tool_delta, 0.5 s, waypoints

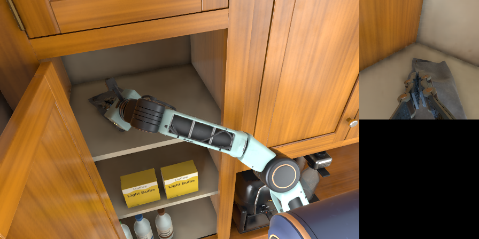R -259 472 663, -57 37 73, 60 -42 69, 1. Camera 2070, -5 64 77, 100 7 0

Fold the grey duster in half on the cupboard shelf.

R496488504503500493499
